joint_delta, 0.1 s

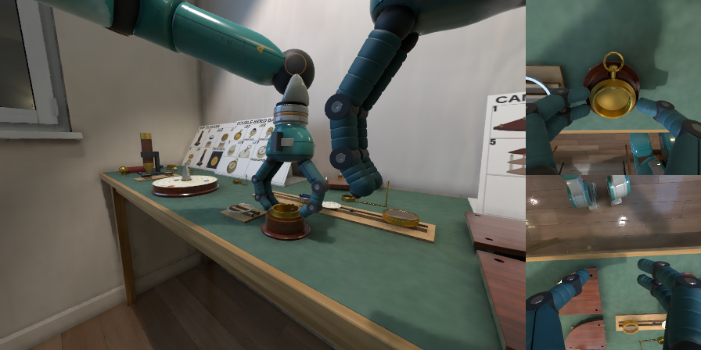R joints 133 40 -75 122 108 -86 30, 319 26 133, 0 0 -100, 15 99 0, 63, tips 0 -40 145, 12 39 146, -12 39 147. L joints 131 72 -108 111 -71 70 -42, 467 199 36, -11 -2 -99, -18 -98 4, 56, tips 0 37 135, 12 -36 135, -12 -36 135. Torso joints 356. Base. Camera 169 51 154, 82 54 -17, 55 -83 0

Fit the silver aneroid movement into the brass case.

R500500500500500500500501t500499500i500501500m500500500 L503502502500503504500499t500500499i500500500m500500500
